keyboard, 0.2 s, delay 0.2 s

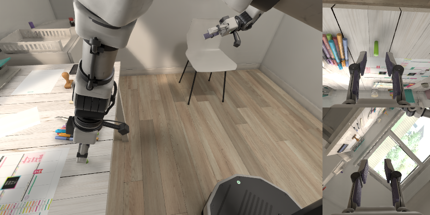R 227 240 784, -88 16 -44, 21 -72 -67, 34. L -221 423 269, -35 93 -5, 14 0 -99, 40. Camera 1234, 2 67 74, 100 -2 0

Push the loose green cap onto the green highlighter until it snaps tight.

L> a1 f3
